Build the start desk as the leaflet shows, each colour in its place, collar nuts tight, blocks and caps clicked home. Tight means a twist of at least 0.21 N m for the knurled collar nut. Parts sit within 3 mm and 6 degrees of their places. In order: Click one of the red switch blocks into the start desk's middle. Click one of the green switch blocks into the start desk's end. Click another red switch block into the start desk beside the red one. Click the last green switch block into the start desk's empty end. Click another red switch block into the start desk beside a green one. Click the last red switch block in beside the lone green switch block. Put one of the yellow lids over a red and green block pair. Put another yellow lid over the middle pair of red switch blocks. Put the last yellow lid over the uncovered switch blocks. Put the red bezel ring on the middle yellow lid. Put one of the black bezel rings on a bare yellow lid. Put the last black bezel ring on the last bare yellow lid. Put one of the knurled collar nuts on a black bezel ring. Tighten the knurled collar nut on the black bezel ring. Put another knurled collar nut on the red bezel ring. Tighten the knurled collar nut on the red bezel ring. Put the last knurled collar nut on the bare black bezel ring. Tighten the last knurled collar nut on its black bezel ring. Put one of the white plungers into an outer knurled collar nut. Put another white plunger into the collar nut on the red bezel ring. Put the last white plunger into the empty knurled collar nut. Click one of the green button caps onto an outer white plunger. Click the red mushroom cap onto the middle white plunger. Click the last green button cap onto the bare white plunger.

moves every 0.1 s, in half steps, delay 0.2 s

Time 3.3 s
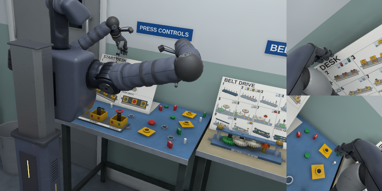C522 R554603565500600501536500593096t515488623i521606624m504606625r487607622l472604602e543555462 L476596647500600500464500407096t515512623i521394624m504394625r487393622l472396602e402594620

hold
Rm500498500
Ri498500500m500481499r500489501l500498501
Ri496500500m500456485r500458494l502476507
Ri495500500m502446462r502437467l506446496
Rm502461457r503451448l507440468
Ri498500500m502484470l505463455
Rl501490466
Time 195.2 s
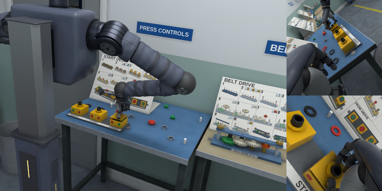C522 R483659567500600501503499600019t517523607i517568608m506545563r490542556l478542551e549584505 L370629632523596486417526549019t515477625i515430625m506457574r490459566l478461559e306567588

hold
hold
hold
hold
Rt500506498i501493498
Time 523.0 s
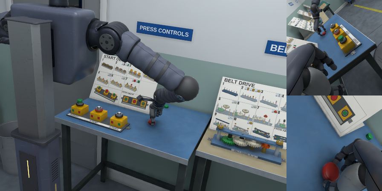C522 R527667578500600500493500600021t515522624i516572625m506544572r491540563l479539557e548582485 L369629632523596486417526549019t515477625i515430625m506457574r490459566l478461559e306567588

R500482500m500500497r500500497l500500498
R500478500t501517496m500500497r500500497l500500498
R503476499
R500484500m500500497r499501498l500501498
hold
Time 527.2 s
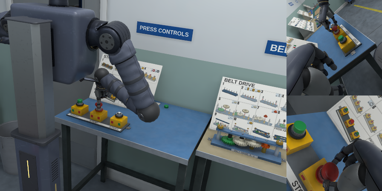C522 R454648580499600502493498600021t517522624i516571625m506545562r490543556l478542551e516617502 L369629632523596486417526549019t515477625i515430625m506457574r490459566l478461559e306567588

R500504500
Rt500517496
R498502499
hold
hold
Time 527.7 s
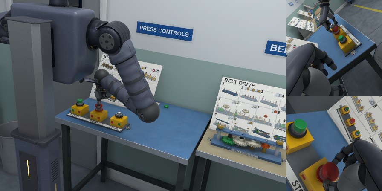C522 R454649580499600502493498600021t516522624i516571625m506545562r490543556l478542551e516617502 L369629632523596486417526549019t515477625i515430625m506457574r490459566l478461559e306567588

Rt502521495i502479494
Rt503532489i504468488m500499501l500500501
R500504500t504535487i505465486
R500506500t504536486i507464485
R500508500l501500500
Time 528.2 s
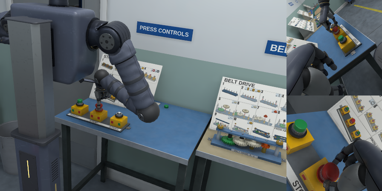C522 R454649580499600502493498600021t515523624i514571625m506545563r490543556l478542551e516617502 L369629632523596486417526549019t515477625i515430625m506457574r490459566l478461559e306567588

R500512500m500501499
R500514500
R500516500
hold
hold
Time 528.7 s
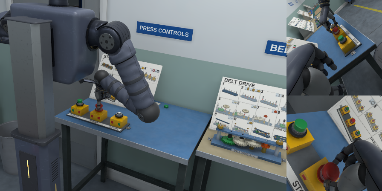C522 R454649580499600502493498600020t515523624i514571625m506545563r490543556l478542551e516617502 L369629632523596486417526549019t515477625i515430625m506457574r490459566l478461559e306567588

R500510500t502529491i505471490l500500499
R498506499t502522495i504478494
R498504499t501517496i503483496
R498502499t501514497i503486497
Rt500511498i502488498
Rt500510499i501490499
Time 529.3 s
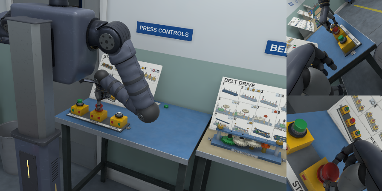C522 R454649580499600502493498600021t515522624i515571625m506546562r489543556l478542550e516617502 L369629632523596486417526549019t515477625i515430625m506457574r490459566l478461559e306567588

Rt500509499i501491499l501500501
Rt500508499i501492499m500499501
Rt501507499m500499502r500500501l501499501
Ri502493499r500499502l501499502
Rt501506499m500500502
R501500498t500506499m500500502r500499502
R499498497m500500502l500499501
R498496499t500505499
R499494497m500499501r500500501l500500501
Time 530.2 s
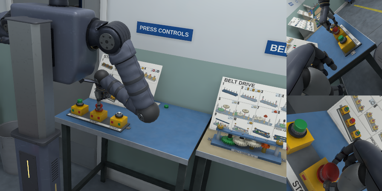C522 R454649580499600502493498600022t515522624i515572626m506545565r490542559l479541553e516617502 L369629632523596486417526549019t515477625i515430625m506457574r490459566l478461559e306567588

R501494498i501493498m500499501
Ri501493499
Rm500500501
hold
Rt500503500i501495499
Rt500501500i500498500
R498496499t500499500i500501500m500500499
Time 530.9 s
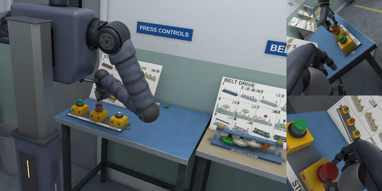C522 R454649580499600502493498600022t515522624i515573626m506544568r490542560l478541554e516617502 L369629632523596486417526549019t515477625i515430625m506457574r490459566l478461559e306567588

Rt500498500i500502500
Rt500497500i500503500
Rt500496500i500504500
Rt500495500i500505500m500500503r500500502l500500502
Rt500496500m500500505r500498503
Ri500501500m500500506r500498503
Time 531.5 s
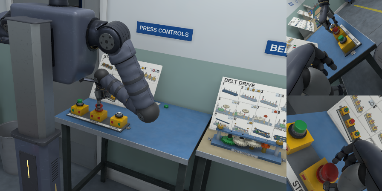C522 R454648580499600502493498600027t515518625i515577626m506544567r490542560l478541554e516617502 L369629632523596486417526549019t515477625i515430625m506457574r490459566l478461559e306567588

Rr500499503l500500502
hold
Rm500500501r500500502l500500502
Ri500500499r500500502
Rl501499502
hold
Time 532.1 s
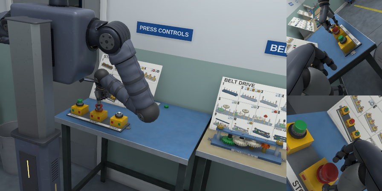C522 R454648580499600502493498600032t515515625i515579626m506544574r490540566l478540558e516617502 L369629632523596486417526549019t515477625i515430625m506457574r490459566l478461559e306567588

hold
R500494500
R500486500
R500478500
R503474499
R513474500
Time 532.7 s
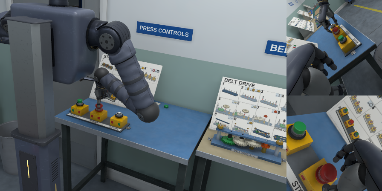C522 R454646580499600502493498600032t515515625i515579625m506544574r490540566l479540560e516617502 L369629632523596486417526549019t515477625i515430625m506457574r490459566l478461559e306567588

R526476498500498500500
R548482496498496499500
R569488498498494499500
R584496495500494500500e577444471
R592498492500494500500
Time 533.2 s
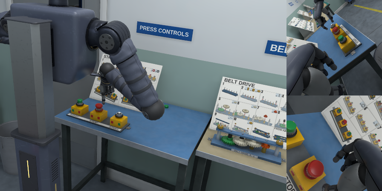C522 R462640579500600501491499600032t515515625i515579625m506544574r490540566l479540560e521614502 L369629632523596486417526549019t515477625i515430625m506457574r490459566l478461559e306567588

R594498493498494499500
R592500497498494499500
R594504502500496500500
R595506505500498500500
R595512509500498500500
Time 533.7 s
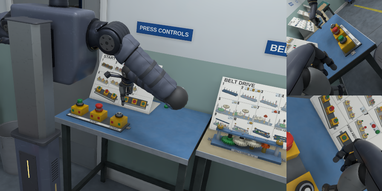C522 R488640578500600501485500599032t515515625i515579625m506544574r490540566l479540560e541595493 L369629632523596486417526549019t515477625i515430625m506457574r490459566l478461559e306567588

R594516514
R595514517
R595512517
R593514517
R590516518
